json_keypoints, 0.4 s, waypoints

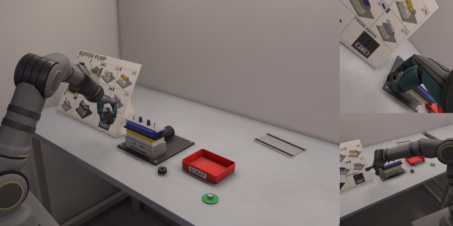R 507 270 953, 1 0 -100, 100 2 1, 12, tips 13 23 104, 12 58 105, 5 37 53. Base. Camera -79 -747 1459, 60 70 -38, 76 -65 0
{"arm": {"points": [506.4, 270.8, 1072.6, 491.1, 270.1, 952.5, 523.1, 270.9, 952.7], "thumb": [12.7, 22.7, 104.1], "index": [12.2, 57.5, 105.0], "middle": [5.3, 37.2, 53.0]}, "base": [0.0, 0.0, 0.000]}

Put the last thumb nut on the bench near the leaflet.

{"arm": {"points": [494.9, 283.0, 993.3, 485.0, 282.4, 873.3, 504.9, 284.7, 873.3], "thumb": [14.5, 41.8, 97.5], "index": [15.0, 37.8, 98.3], "middle": [5.3, 36.2, 53.7]}, "base": [-0.1, 0.6, 0.000]}
